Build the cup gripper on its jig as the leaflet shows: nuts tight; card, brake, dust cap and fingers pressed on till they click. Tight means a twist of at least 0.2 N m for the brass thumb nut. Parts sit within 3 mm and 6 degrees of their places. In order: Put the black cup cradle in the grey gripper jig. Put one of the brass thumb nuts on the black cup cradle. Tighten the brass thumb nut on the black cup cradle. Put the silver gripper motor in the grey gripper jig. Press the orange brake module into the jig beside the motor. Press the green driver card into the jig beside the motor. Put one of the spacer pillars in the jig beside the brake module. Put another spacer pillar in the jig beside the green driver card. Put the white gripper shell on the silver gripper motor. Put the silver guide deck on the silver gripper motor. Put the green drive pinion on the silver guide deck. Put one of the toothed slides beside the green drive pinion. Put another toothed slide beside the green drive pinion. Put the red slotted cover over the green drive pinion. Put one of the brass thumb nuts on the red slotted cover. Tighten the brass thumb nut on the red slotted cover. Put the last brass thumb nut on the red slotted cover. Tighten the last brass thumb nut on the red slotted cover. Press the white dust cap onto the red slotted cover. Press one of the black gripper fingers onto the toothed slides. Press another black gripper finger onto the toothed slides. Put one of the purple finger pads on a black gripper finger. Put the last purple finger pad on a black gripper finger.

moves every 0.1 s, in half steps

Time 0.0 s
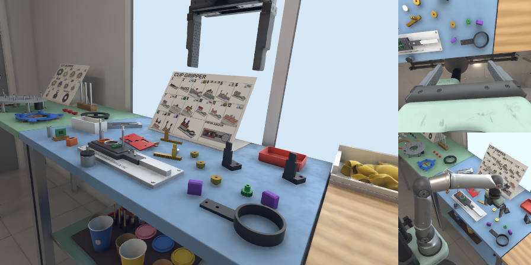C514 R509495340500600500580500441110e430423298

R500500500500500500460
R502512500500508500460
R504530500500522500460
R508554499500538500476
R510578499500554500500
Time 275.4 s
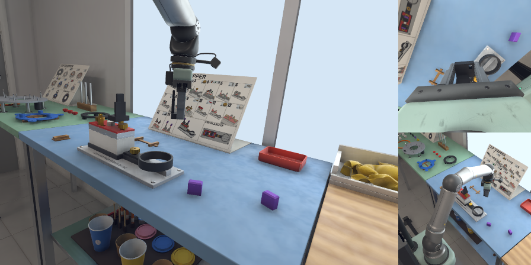C514 R486526402500600500505500400044e454436323

R413440509500532500500
R411442509500532500500
R409446508500532500500
R407452510500532500500
R401468512500534502500
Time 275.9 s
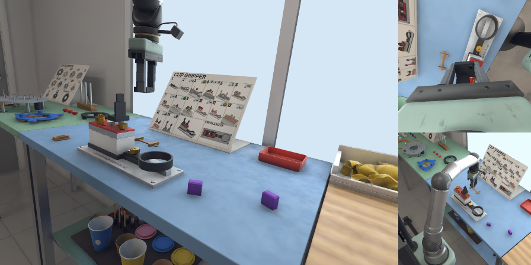C514 R461510404501600500473500404044e442431318

R399490512500536502500
R407524510500534500500
R417554507500530500500
R435566507500522500500
R453562504500516500500
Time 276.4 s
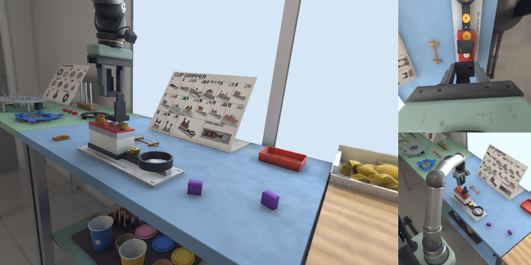C514 R438517407500600500448500415044e435432321

R470552502500512500500
R482540501
R494524501500502502500
R500512500
hold
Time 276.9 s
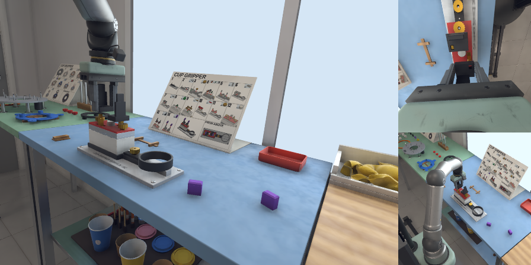C514 R432528407500600499442499419044e434433325

hold
hold
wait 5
R500502502
R500504502
R500508500
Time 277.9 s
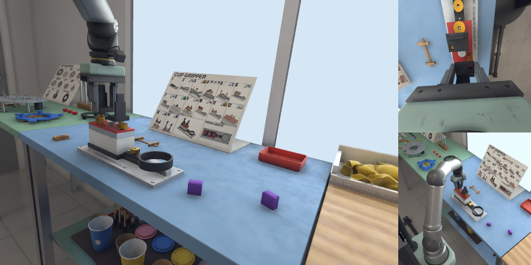C514 R432528408500600499442499419044e434433325

R500510500
R500510500
R500510500
R500510500
R500506500
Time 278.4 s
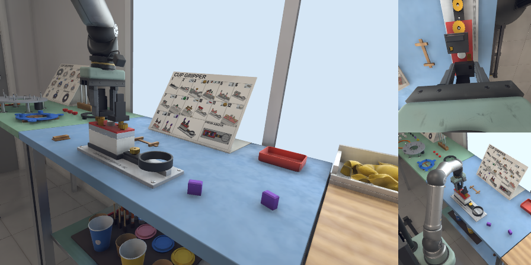C514 R432531407500600499442499419044e434434326

R500504500
hold
hold
hold
R500504500
R500510500
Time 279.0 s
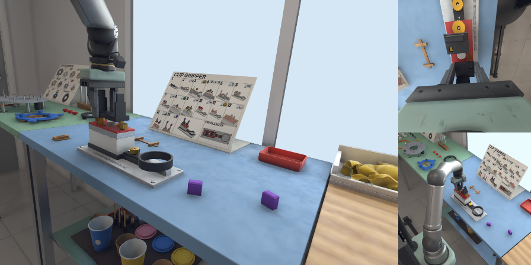C514 R432532407500600499442499419044e434434326

R500512500
R500516500
R500520500
R500522500
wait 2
R500512500
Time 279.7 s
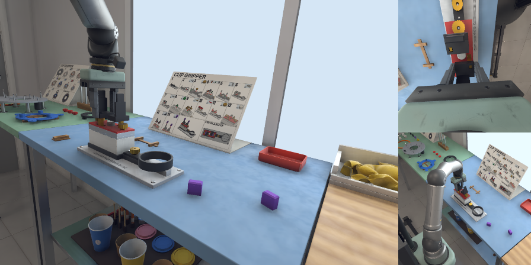C514 R432532407500600499442499419044e434434327

R500504500
R500498500
R500492500
hold
hold
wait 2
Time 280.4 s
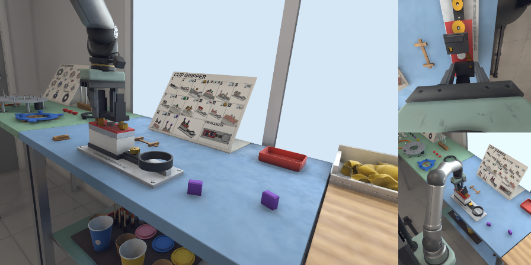C514 R432532407500600500442500419044e434434326

hold
R500496500
R500498500500500500510
R500500500500500500509
hold
hold
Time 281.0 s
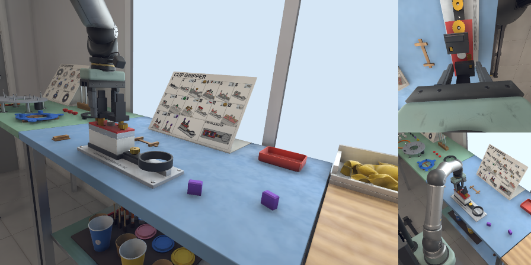C514 R432532407500600500442500419053e434434326

hold
hold
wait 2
R500478500
R500452500
R500430500
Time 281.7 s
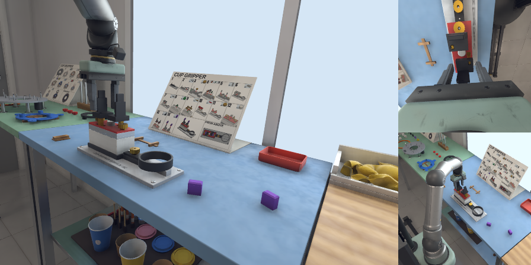C514 R432525407500600500442500419053e433433324

R504420498500498500495
R521426488500492500500
R544438478500486500500
R569464464500478500500
R588488455500472500500
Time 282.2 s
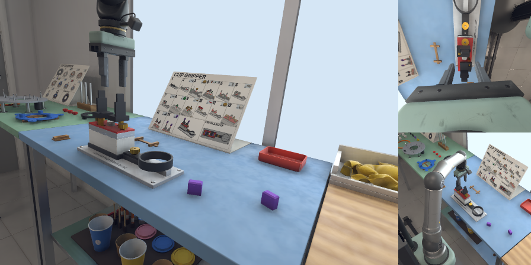C514 R444509401500600500454500411048e436429315

R594506452500470500500
R592518451500470500500
R588530451500470498500
R588536453500470498500
R588540455498470500500
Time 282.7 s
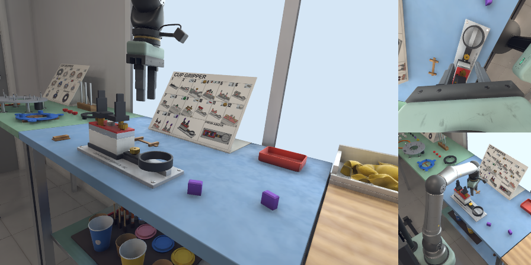C514 R470516387500600500481500402048e441426307

R588540455498472500500
R588540453500472500500
R588540453500470500500
R588540453500470500500
R588540453500470500500
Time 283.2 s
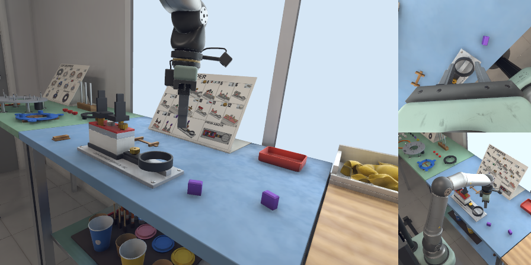C514 R492527376499600500507500400048e449427307

R588540453500470498500
R588540455500472498500
R588540453500472500500
R588540453500470500500
R588540453500470498500e558520499
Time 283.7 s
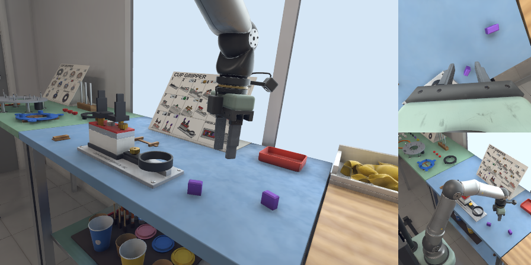C514 R519539361500600500538500407048e462432309

R586538455500472498500
R584538457500472500500
R575534462500474500500
R559526467500480498500
R542520477500486498500
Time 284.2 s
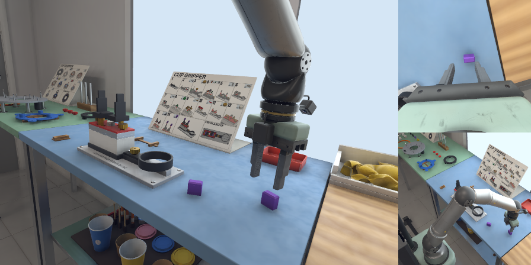C514 R539548350500600500558500418048e477438308

R523512488500492500500
R510504495
hold
R500500500
hold
R500500500
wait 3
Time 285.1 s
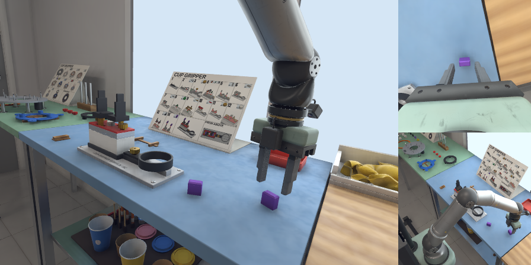C514 R542549349500600500560500420048e479440308

R500516500
R498530500
R498536500
R500532500
R500522500
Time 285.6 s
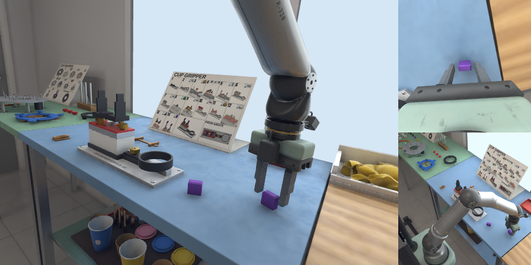C514 R542556349500600500560500420048e482442310

hold
R500502500
R500502500500500500460
R500500500500500500460
R500500500500500500460
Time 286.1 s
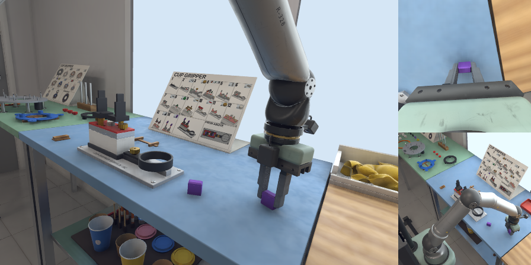C514 R541558349500600500560500420030e483442310

R500500500500500500490
R500500500500500500490
R500500500500500500490
hold
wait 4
R494482501500502500500
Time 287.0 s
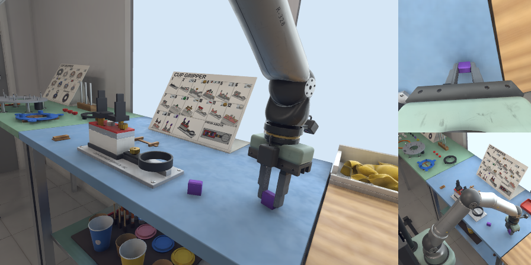C514 R541557349500600500559500420028e483443310

R485464507500506500500
R460456521500514500500
R437456533500524500500
R422454540500530500500
R418454541500532500500
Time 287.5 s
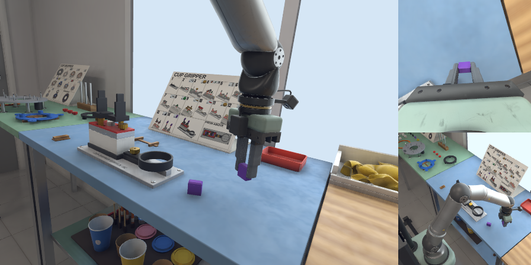C514 R526545357500600500542500409028e470435310

R418456543498532500500
R418456543500532502500
R418458543500530502500
R418456541500530500500
R416456543500532500500
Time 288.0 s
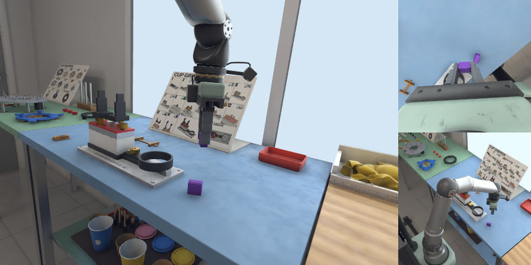C514 R505534368501600500516500401028e455429308

R418456543500532500500
R418458543500532502500
R416456541500532502500
R418456541500532500500
R418456543500532500500
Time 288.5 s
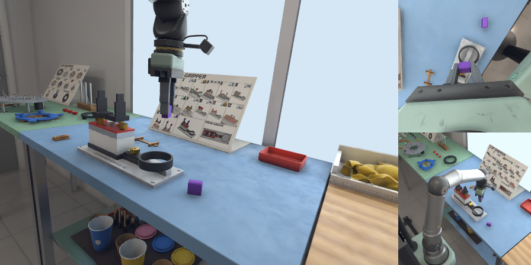C514 R482521380500600500485500401028e445426306

R418458543500532500500
R418456543500532500500
R416456543500532500500
R418460543500532502500
R424468540502530502500
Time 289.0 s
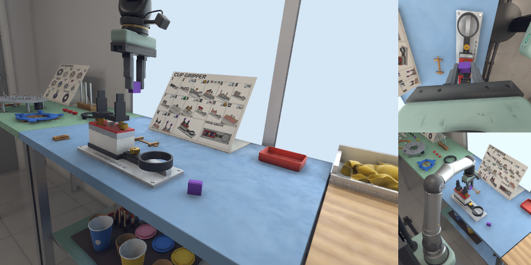C514 R457508393500600500452500412028e439426308

R433478535502526500500
R452500524500518500500
R471518516500512500500
R487518507
R496508502
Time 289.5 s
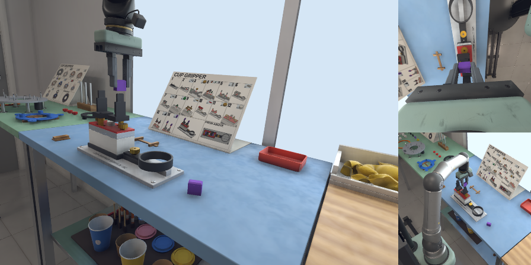C514 R447509398500600500441500419028e436427311

hold
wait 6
R500502500
R500504498
R500506498
R500506498
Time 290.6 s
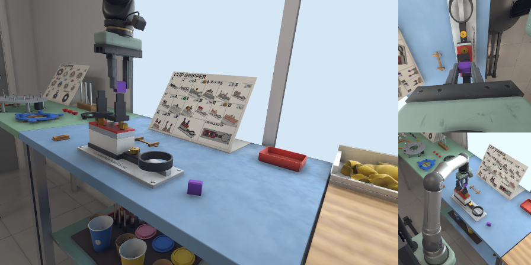C514 R447510398500600500441500419028e436427311

R500508500
R500510500
R500510500
R500512500
R500510500
